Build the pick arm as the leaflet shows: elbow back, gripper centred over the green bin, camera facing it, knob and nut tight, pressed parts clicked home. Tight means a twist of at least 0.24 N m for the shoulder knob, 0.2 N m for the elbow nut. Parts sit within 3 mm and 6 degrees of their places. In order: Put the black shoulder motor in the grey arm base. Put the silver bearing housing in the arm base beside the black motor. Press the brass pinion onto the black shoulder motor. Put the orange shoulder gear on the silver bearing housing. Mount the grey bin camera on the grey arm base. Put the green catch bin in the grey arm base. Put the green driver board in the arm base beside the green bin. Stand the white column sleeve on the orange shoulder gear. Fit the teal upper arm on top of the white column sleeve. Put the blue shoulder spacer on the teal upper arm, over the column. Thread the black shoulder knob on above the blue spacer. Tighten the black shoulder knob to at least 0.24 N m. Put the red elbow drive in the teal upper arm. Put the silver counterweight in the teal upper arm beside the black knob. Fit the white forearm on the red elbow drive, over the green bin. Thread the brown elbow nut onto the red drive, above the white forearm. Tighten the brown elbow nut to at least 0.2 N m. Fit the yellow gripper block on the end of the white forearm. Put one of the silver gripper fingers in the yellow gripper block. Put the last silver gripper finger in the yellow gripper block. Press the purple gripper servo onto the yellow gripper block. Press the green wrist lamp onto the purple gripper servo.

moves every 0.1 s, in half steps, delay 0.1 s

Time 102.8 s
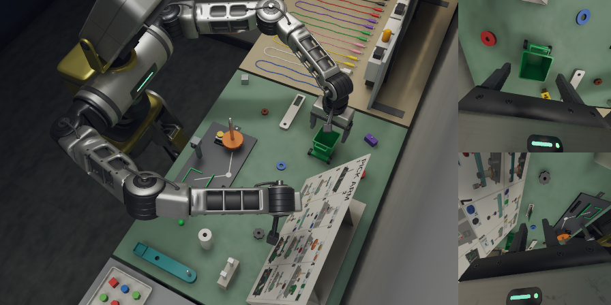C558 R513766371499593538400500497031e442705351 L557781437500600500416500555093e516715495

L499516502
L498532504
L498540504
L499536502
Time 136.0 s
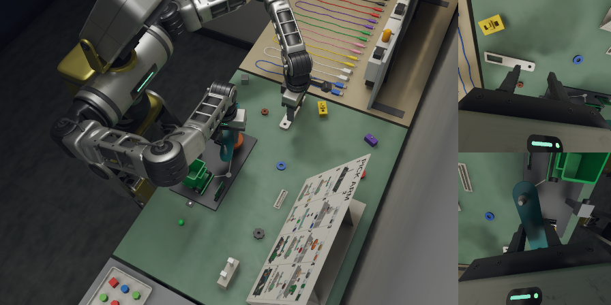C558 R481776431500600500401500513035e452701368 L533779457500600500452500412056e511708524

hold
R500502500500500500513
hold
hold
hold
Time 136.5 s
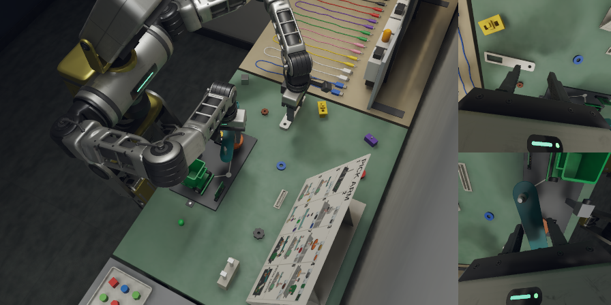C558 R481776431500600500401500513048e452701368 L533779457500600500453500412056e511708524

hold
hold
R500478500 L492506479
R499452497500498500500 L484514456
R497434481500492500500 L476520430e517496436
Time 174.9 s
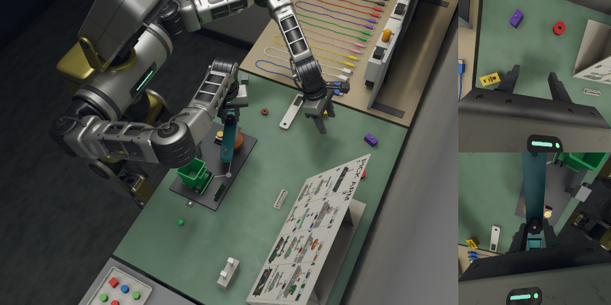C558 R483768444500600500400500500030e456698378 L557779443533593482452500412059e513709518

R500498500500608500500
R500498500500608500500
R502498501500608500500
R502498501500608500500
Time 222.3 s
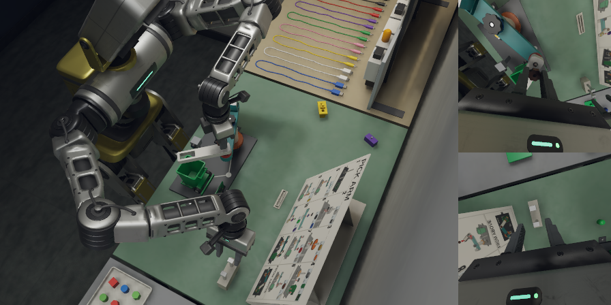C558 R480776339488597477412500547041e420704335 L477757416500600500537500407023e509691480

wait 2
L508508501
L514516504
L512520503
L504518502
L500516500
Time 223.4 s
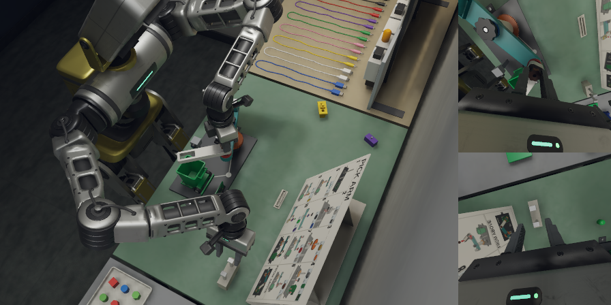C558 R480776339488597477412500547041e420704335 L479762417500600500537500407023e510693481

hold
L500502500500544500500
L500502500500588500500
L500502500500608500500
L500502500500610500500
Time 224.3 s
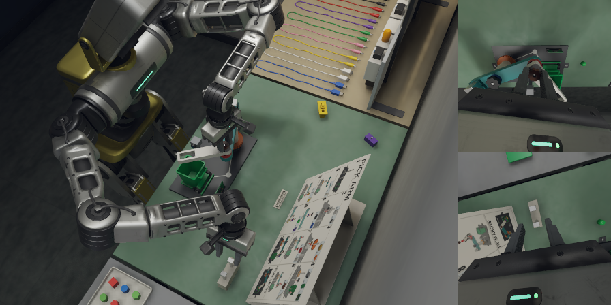C558 R480776339488597477412500547041e420704335 L479762416500600500426500433023e512699480

L501502503500612500500
L501502503500612500500
L501502503500610500500
L501502503500610500500
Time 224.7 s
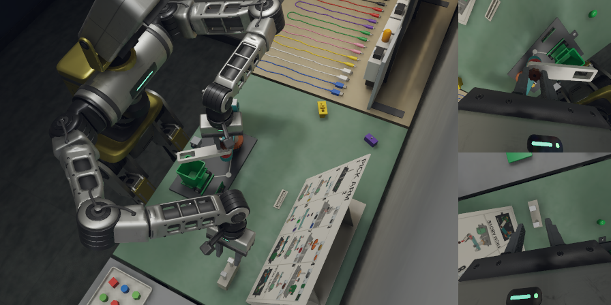C558 R480776339488597477412500547041e420704335 L479762416500600500400500497023e512702480

L503502503500610500500
L504502502500610500500e503508503
L504502502500610500500
L504502502500610500500
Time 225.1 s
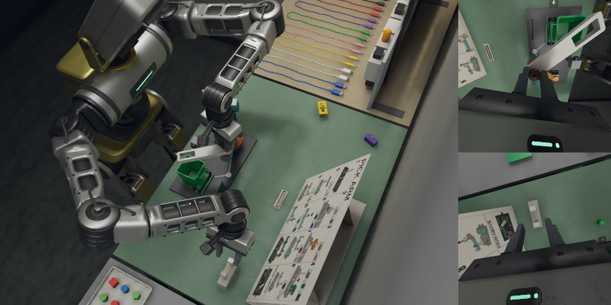C558 R480776339488597477412500547041e420704335 L479762416500600500435500576023e513705480

L504502502500610500500
L504502502500610500500
L504502502500610500500
L504502502500610500500
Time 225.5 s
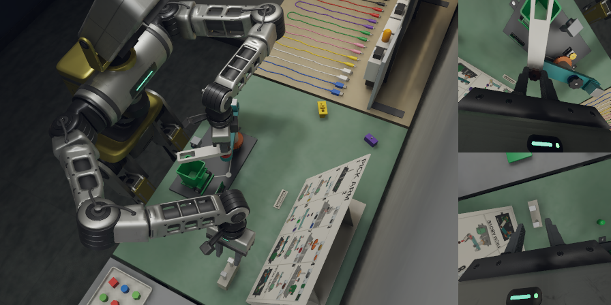C558 R480776339488597477412500547041e420704335 L479762416500600500499500600023e513707480

L504502500500610500500
L504502500500610500500e500502500
L504502500500610500500
L503502499500610500500
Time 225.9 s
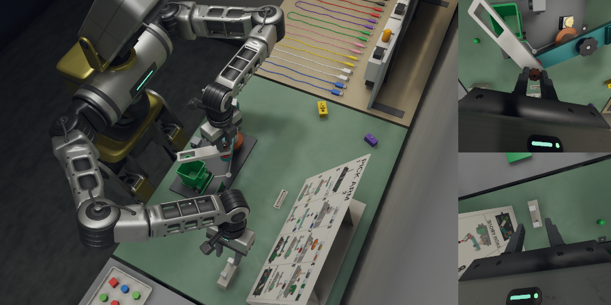C558 R480776339488597477412500547041e420704335 L479762417500600500578500563023e513709480

L503502499500610500500
L503500499500604500500
L503500499500566500500
L503500499500526500500
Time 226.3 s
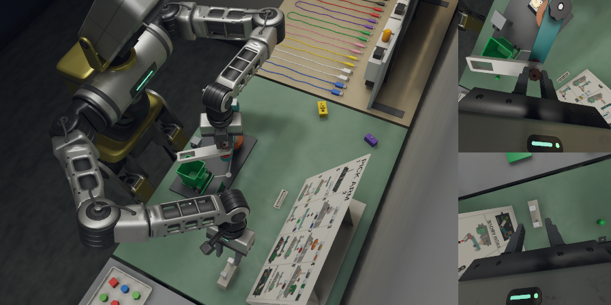C558 R480776339488597477412500547041e420704335 L479762417500600500600500493023e514711480

hold
hold
L503500499500498500510
hold
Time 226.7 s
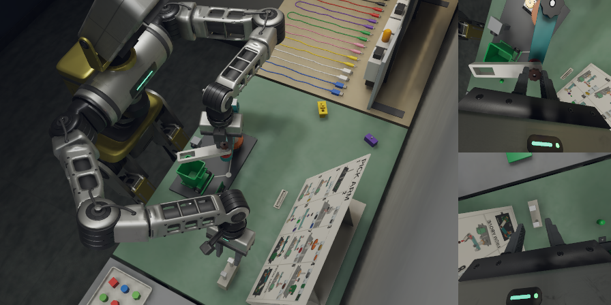C558 R480776339488597477412500547041e420704335 L479762417500600500599500487026e514711480

hold
hold
hold
L498500499500496500500
L498500499500492500500
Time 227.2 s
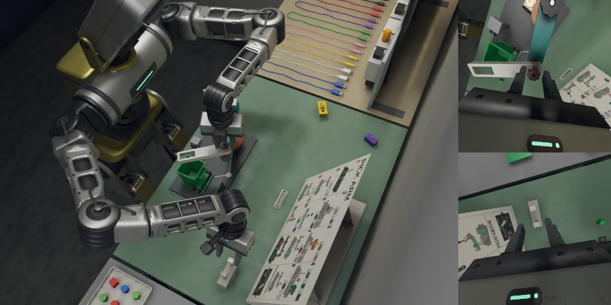C558 R480776339488597477412500547041e420704335 L479762417500600500599500488033e514711480

L498500499500490500500
L500500500500484500500
L500500500500450500500
L500500500500412500500
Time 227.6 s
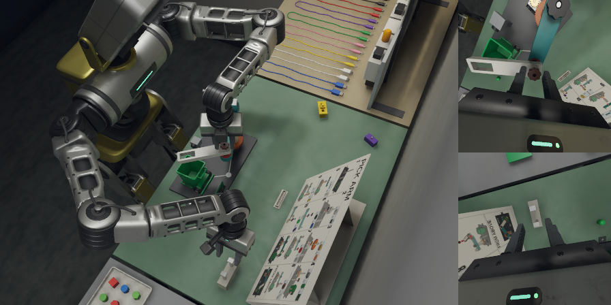C558 R480776339488597477412500547041e420704335 L479762416500600500600500500033e513711480

L500500500500392500500
L500500500500390500500e499486502
L500500500500390500500
L500500500500388500500
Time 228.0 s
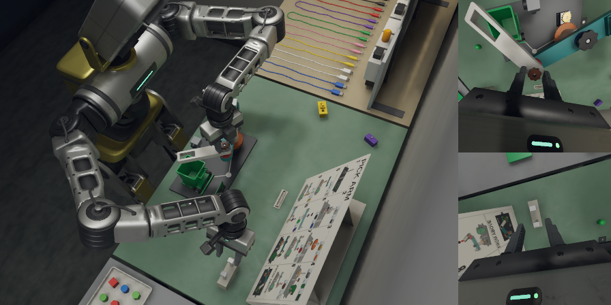C558 R480776339488597477412500547041e420704335 L479762416500600500572500570033e513710480

L500500500500388500500
L500500500500388500500
L500500500500388500500
L500500500500388500500e499488502
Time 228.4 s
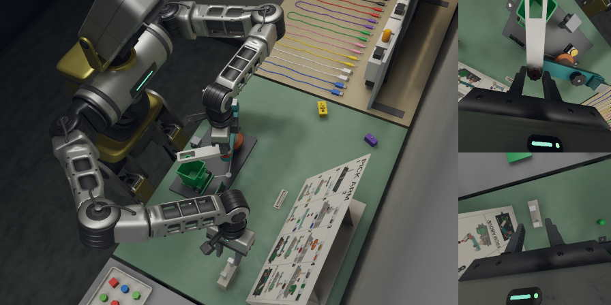C558 R480776339488597477412500547041e420704335 L479762416500600500498500600033e513708480

L500500500500390500500
L500500500500390500500
L500500500500388500500e498484504
L500500500500388500500
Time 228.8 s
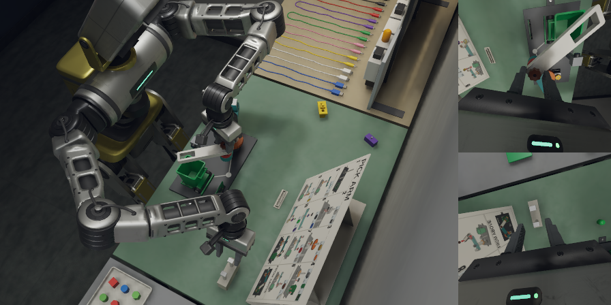C558 R480776339488597477412500547041e420704335 L479762416500600500426500567033e513705480

L500500500500388500500
L500500500500390500500
L500500500500390500500
L500500500500388500500
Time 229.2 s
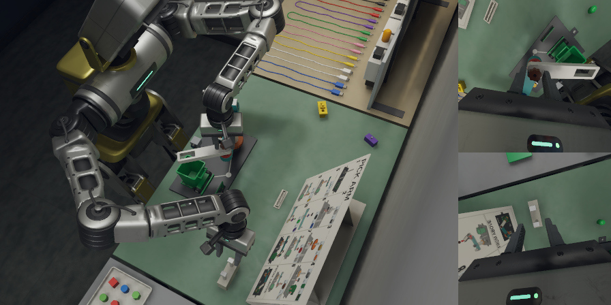C558 R480776339488597477412500547041e420704335 L479762416500600500400500492033e512703480

L500500500500388500500
L500500500500388500500e494476499
L500500500500390500500
L500500500500390500500
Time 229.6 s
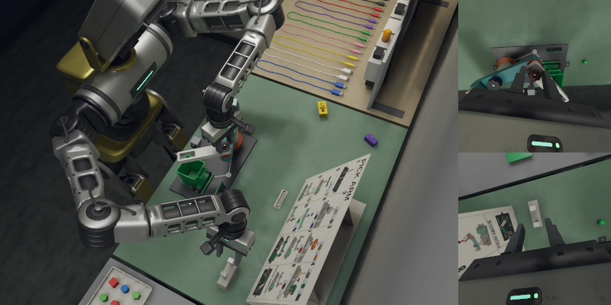C558 R481776339488597477412500547041e420704335 L479762416500600500438500422033e512699480

L500500500500388500500
L500500500500388500500
L500500500500388500500
L500500500500394500500
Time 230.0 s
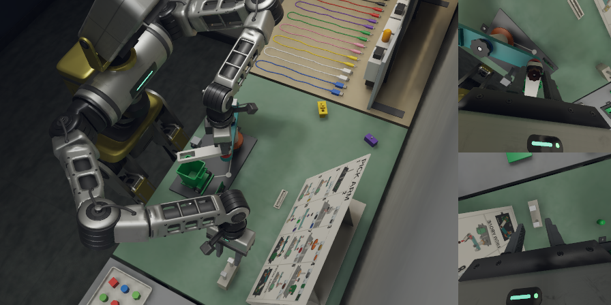C558 R480776339488597477412500547041e420704335 L479762416500600499515500401033e511695480

L500500500502420501500
L500500500500452500500
L500500500500478500500
hold
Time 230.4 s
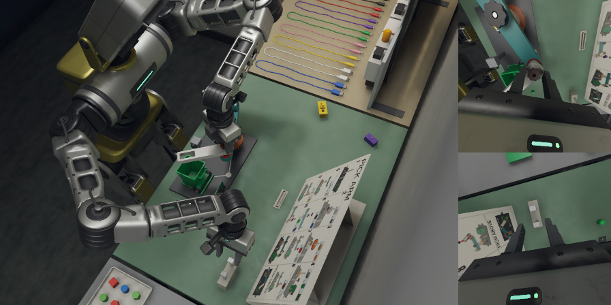C558 R480776339488597477412500547041e420704335 L479762416500600500561500421033e510693480

hold
L500500500500500500467
hold
hold
hold
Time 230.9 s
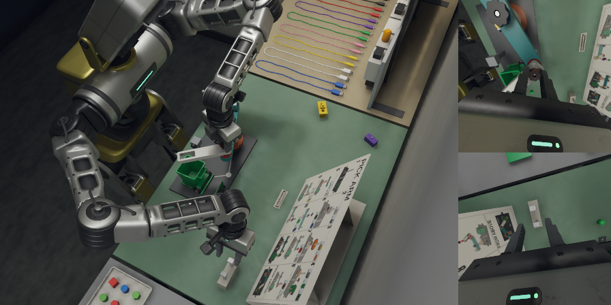C558 R480776339488597477412500547041e420704335 L479762417500600500562500422023e510693480

L500500500500508500500
L500500500500544500500
L500500500500584500500
L500500500500604500500
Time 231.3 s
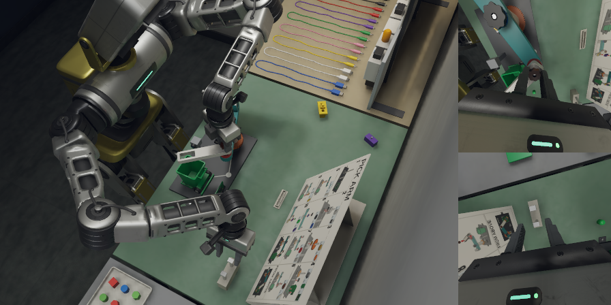C558 R480776339488597477412500547041e420704335 L479762416500600500557500418023e510693480

L500500500500606500500
L500500500500606500500e504510502
L500500500500608500500
L500500500500608500500
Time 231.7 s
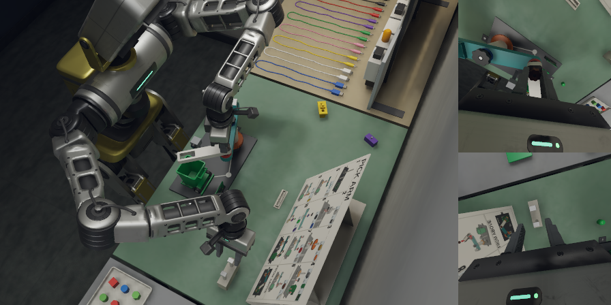C558 R481776339488597477412500547041e420704335 L479762416500600500478500403023e511697480

L500500500500606500500
L500500500500606500500
L500500500500608500500
L500500500500608500500
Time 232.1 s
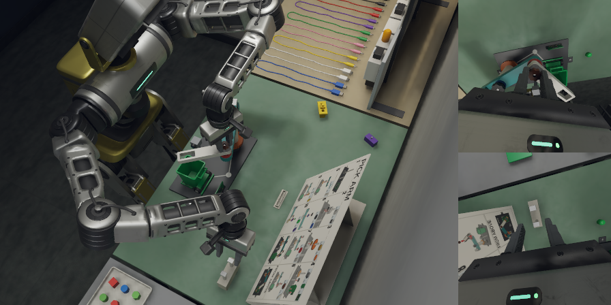C558 R480776339488597477412500547041e420704335 L479762416500600500415500447023e512700480

L500500500500608500500
L500500500500606500500
L500500500500606500500e502506501
L500500500500608500500
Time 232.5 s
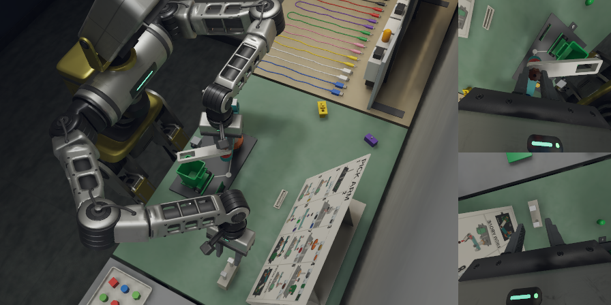C558 R480776339488597477412500547041e420704335 L479762416500600500403500523023e513704480

L500500500500608500500
L500498500500608500500
L500498500500608500500
L500498500500606500500
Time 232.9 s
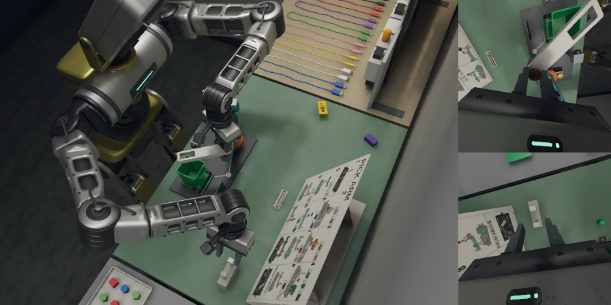C558 R480776339488597477412500547041e420704335 L479762416500600500439500579023e513706480

L500498500500606500500
L500498500500608500500
L500498500500608500500e500502500
L500498500500606500500
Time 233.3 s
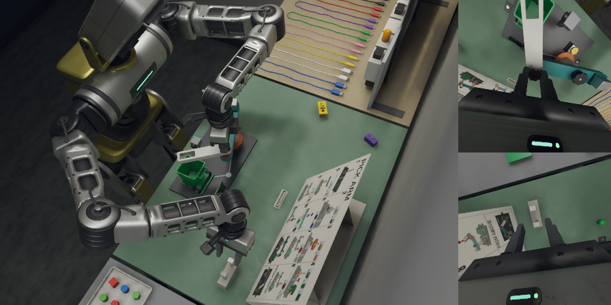C558 R480776339488597477412500547041e420704335 L479762416500600500523500597023e513709480

L500498500500606500500
L500498500500608500500
L500498500500608500500
L500498500500608500500
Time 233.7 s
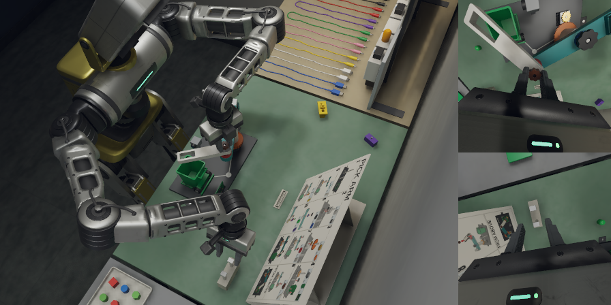C558 R481776339488597477412500547041e420704335 L479762417500600500585500553023e513710480

L500498500500600500500
L500498500500564500500
hold
L500498500500504500500
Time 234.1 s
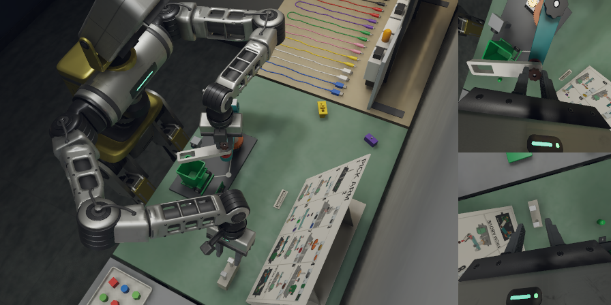C558 R481776339488597477412500547041e420704335 L479762417500600500599500490023e514712480

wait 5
L500496500
hold
hold
L500496500500500500510
hold
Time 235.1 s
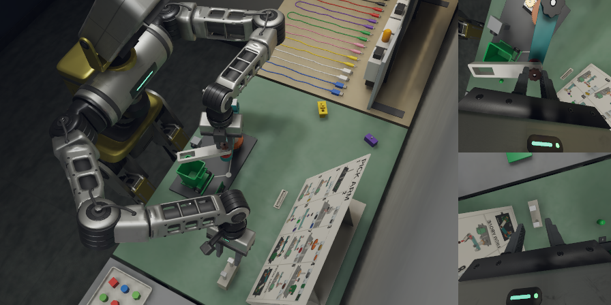C558 R480776339488597477412500547041e420704335 L479762417500600500599500488026e514712480

hold
hold
L500502500500476500500
L500500500500432500500e498488499
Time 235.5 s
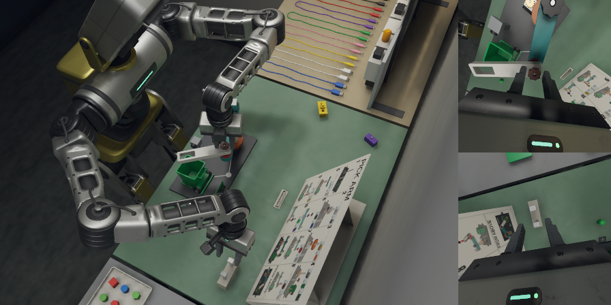C558 R480776339488597477412500547041e420704335 L479762416500600500599500488033e514712480

L500500500500398500500
L500500500500388500500
L500500500500388500500
L500500500500388500500
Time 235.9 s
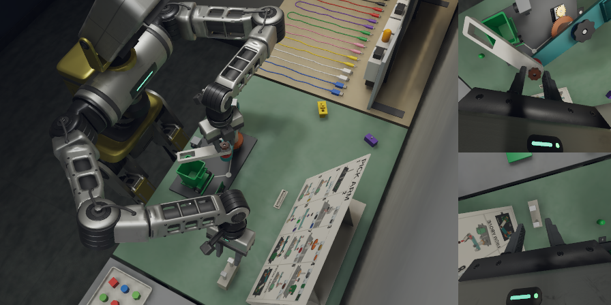C558 R480776339488597477412500547041e420704335 L479762416500600500582500557033e513710480

L500500500500386500500
L500500500499386502500
L500500500499388502500e499488502
L500500500500388500500
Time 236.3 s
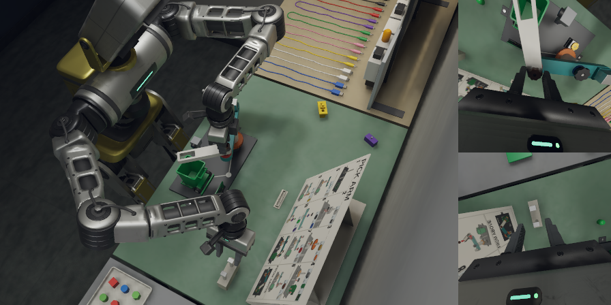C558 R480776339488597477412500547041e420704335 L479762416500600500513500599033e513708480

L500500500500388500500
L500500500500386500500
L500500500500386500500e497484501
L500500500500388500500
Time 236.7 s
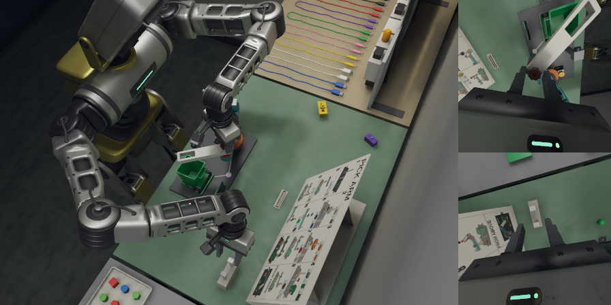C558 R480776339488597477412500547041e420704335 L479762416500600500436500576033e513706480

L500500500500388500500
L500498500500388500500
L500500500500386500500
L500500500500386500500
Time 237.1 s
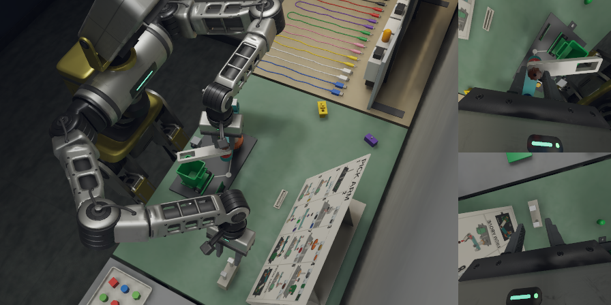C558 R480776339488597477412500547041e420704335 L479762416500600500400500505033e512703480

L500500500500388500500e496480500
L500500500500388500500
L500500500500388500500
L500500500500388500500
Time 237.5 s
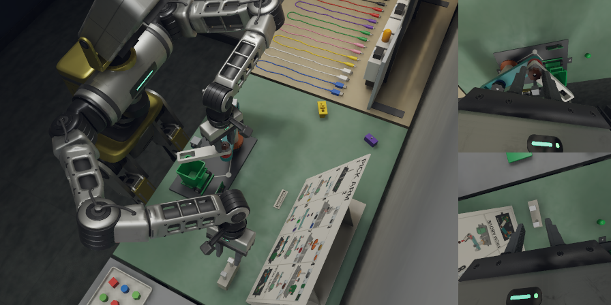C558 R480776339488597477412500547041e420704335 L479762416500600500422500437033e512699480

L500500500500386500500
L500500500500386500500
L500500500500388500500e492476499
L500500500500388500500
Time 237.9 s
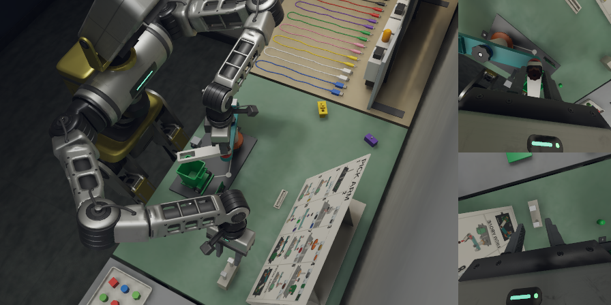C558 R480776339488597477412500547041e420704335 L479762416500600500504500400033e511696480

L500498500500404500500
L500500500500436500500
L500502500500466500500
L500502500500486500500
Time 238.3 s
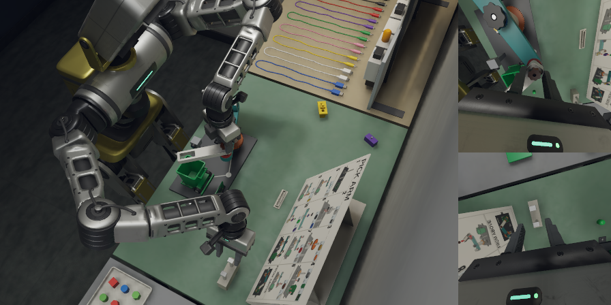C558 R480776339488597477412500547041e420704335 L479762416500600500559500419033e509692480

hold
hold
L500500500500502500467
hold
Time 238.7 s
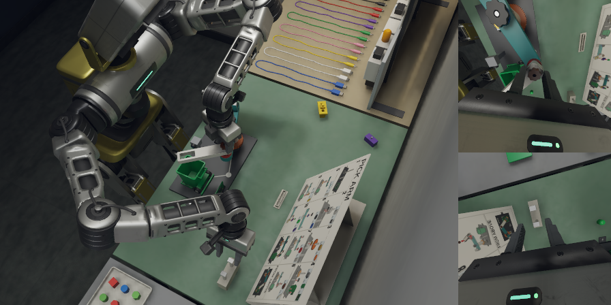C558 R480776339488597477412500547041e420704335 L479762416500600500562500421033e509692480

hold
hold
L500500500500522500500
L500500500500564500500
L500500500500596500500
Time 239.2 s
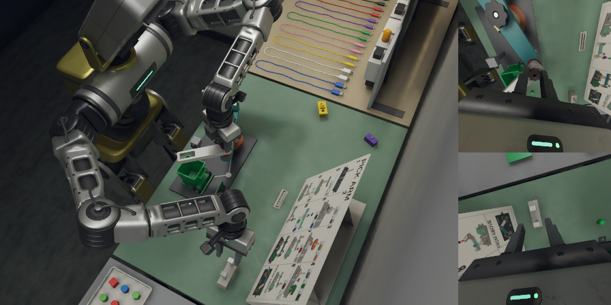C558 R480776339488597477412500547041e420704335 L479762417500600500560500420023e510693480

L500500500500606500500
L500500500500606500500
L500500500500608500500
L500500500500608500500
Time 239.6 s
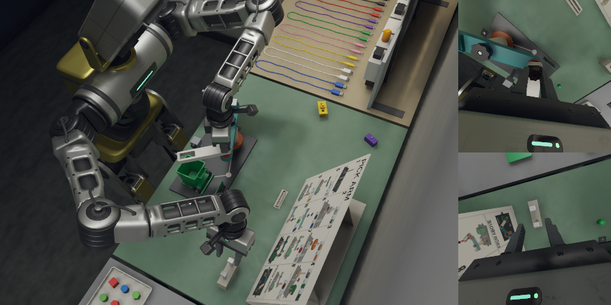C558 R480776339488597477412500547041e420704335 L479762416500600500487500401023e511697480

L500500500500606500500
L500500500500606500500e502506501
L500500500500608500500
L500500500500608500500
